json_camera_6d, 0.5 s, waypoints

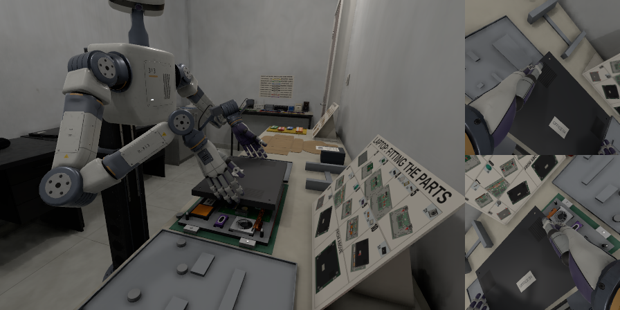R 0 48 720, 52 32 80, 31 80 -52, 29, tips 55 104 75, 26 142 100, 5 153 101, -17 145 97, -40 123 85. L 74 -16 934, 3 76 -65, -68 -45 -57, 30, tips 56 -104 74, 27 -143 97, 5 -154 101, -17 -145 97, -40 -123 85. Base. Camera 380, 3 -95 -30
{"right": {"position": [0.000, 0.048, 0.720], "rotation": [0.801, -0.510, -0.314, 0.305, 0.799, -0.518], "gripper": 0.029, "thumb": [0.055, 0.104, 0.075], "index": [0.026, 0.142, 0.100], "middle": [0.005, 0.153, 0.101], "ring": [-0.017, 0.145, 0.097], "little": [-0.040, 0.123, 0.085]}, "left": {"position": [0.074, -0.016, 0.934], "rotation": [0.728, -0.461, -0.507, -0.684, -0.455, -0.570], "gripper": 0.030, "thumb": [0.056, -0.104, 0.074], "index": [0.027, -0.143, 0.097], "middle": [0.005, -0.154, 0.101], "ring": [-0.017, -0.145, 0.097], "little": [-0.040, -0.123, 0.085]}, "base": [0.000, 0.000, 0.000]}

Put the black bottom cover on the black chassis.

{"right": {"position": [0.000, 0.044, 0.728], "rotation": [0.796, -0.513, -0.321, 0.324, 0.809, -0.491], "gripper": 0.014, "thumb": [0.055, 0.104, 0.075], "index": [0.026, 0.144, 0.096], "middle": [0.006, 0.145, 0.110], "ring": [-0.017, 0.140, 0.103], "little": [-0.039, 0.120, 0.089]}, "left": {"position": [0.070, -0.017, 0.927], "rotation": [0.727, -0.470, -0.500, -0.686, -0.481, -0.546], "gripper": 0.026, "thumb": [0.057, -0.104, 0.074], "index": [0.027, -0.143, 0.097], "middle": [0.006, -0.147, 0.109], "ring": [-0.017, -0.140, 0.103], "little": [-0.039, -0.119, 0.089]}, "base": [0.002, -0.066, 0.002]}
